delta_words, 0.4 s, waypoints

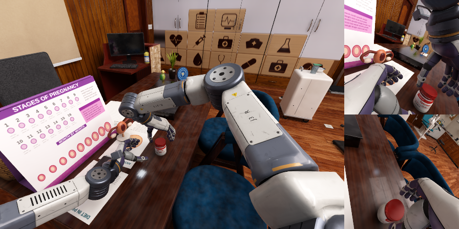R -53 465 535, 0 100 0, 93 0 36, 66, tips 15 6 124, 21 87 126, 3 88 126, -13 87 122, -27 89 109. L -133 483 480, 69 48 54, 51 21 -84, 77, tips 15 0 125, 21 -93 125, 4 -93 125, -12 -93 122, -27 -91 108. Head -34 32. Camera 1313, 0 54 84, 100 0 0

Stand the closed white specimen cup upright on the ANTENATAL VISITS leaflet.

R right 0 ccw 48 close 1t500500500i500500500m500500500r500500500l500499501 L right 19 down 10 away 10 tipaway 0 open 1t500500500i500500500m500500500r500501500l499498499
